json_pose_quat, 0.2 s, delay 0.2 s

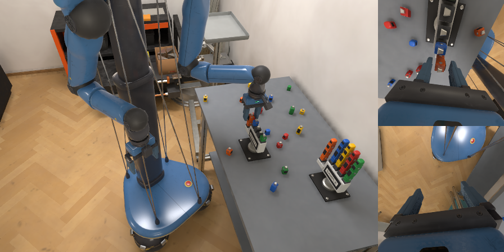R 210 -205 952, 0 0 -100, 0 100 0, 94. L 318 306 934, 0 0 -100, -51 -86 0, 42. Base. Camera 762 -500 1770, -50 48 -72, 68 73 1
{"right": {"position": [0.210, -0.205, 0.952], "rotation": [0.000, 0.000, -1.000, 0.000], "gripper": 0.094}, "left": {"position": [0.318, 0.306, 0.934], "rotation": [0.001, -0.964, 0.267, 0.001], "gripper": 0.042}, "base": [0.000, 0.000, 0.000]}

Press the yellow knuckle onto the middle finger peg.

{"left": {"position": [0.309, 0.325, 0.957], "rotation": [0.001, -0.960, 0.280, 0.000]}}
